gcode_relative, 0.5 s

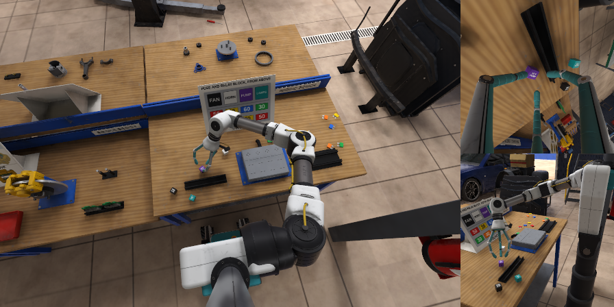R 463 56 74, -29 41 -87, -47 73 50, 49, tips 0 -31 199, 27 15 200, -27 15 200. Base. Camera 37 -19 1136, 40 -7 -91, -18 -98 0

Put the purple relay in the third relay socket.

G91 G1 X-2.0 Y1.8 Z-9.5 A-18.0 B-12.2 C0.6 S49.6
